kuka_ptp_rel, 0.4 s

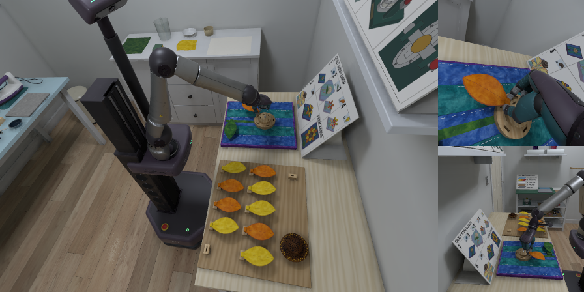R joints -21 20 -2 105 51 33 -73, 489 254 74, -4 8 -100, 58 82 4, 4, tips 15 33 124, 16 59 126, 7 45 63, -10 42 56, -22 42 50. Torso joints 555. Base. Camera 514 -606 883, -18 60 -78, 98 16 -11

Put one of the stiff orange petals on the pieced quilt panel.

PTP_REL {A1 0.14, A2 0.54, A3 0.19, A4 0.23, A5 0.56, A6 -0.43, A7 -0.08}
GRIP(0.0)
